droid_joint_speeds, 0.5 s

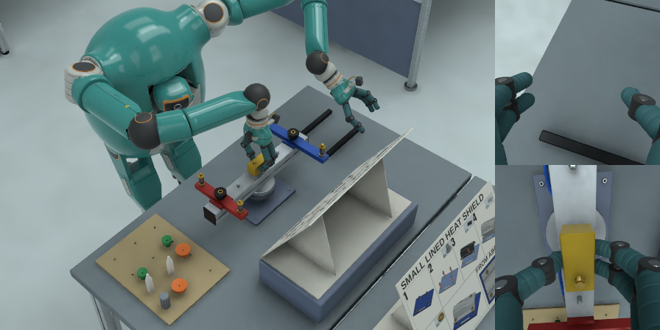R joints 107 30 -74 82 -85 92 -111, 477 26 147, 3 -2 -100, 99 10 3, 23, tips 0 -20 144, 12 21 146, -12 21 146. L joints 67 93 -69 119 -142 59 -4, 541 429 101, 70 26 -67, 35 -94 -1, 90, tips 0 54 146, 12 -53 147, -12 -53 146. Torso joints 469. Base. Camera 1474 -882 1560, -52 45 -73, 68 74 -3

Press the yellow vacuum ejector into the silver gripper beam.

[-0.01, 0.00, -0.01, 0.00, -0.01, -0.01, 0.00, 0.94, 0.000, 0.000, 0.000, 0.000, 0.000, 0.000, 0.000, 0.000, 0.000, 0.00, 0.00, 0.00, 0.00, 0.00, 0.00, 0.00, 0.29, 0.000, 0.000, 0.000, 0.000, 0.000, 0.000, 0.000, 0.000, 0.000, 0.000, 0.000, 0.000, 0.000]
